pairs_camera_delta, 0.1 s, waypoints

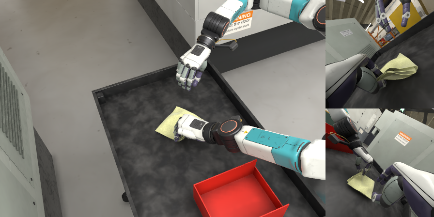R 98 -81 1062, -16 85 51, -60 32 -73, 33, tips 15 24 122, 21 71 123, 4 72 123, -13 72 120, -28 73 108. L 66 81 1036, -30 43 85, 77 64 -5, 2, tips 16 -35 123, 21 -53 121, 4 -52 124, -13 -49 120, -28 -51 106. Camera 1698, -8 -66 -74

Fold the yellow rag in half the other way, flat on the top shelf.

R: position x=+0 y=+0 z=+0 rotation rx=+0.1 ry=-0.2 rz=+0.3 grip=-1 thumb thumb_x=+0 thumb_y=+0 thumb_z=+0 index index_x=+0 index_y=+0 index_z=+0 ring ring_x=+0 ring_y=+0 ring_z=+0 little little_x=+0 little_y=+0 little_z=+0 | L: position x=-1 y=+0 z=+0 grip=+29 thumb thumb_x=-1 thumb_y=+12 thumb_z=-1 index index_x=+0 index_y=-20 index_z=+2 middle middle_x=+0 middle_y=-19 middle_z=-1 ring ring_x=-1 ring_y=-22 ring_z=+0 little little_x=+0 little_y=-21 little_z=+2
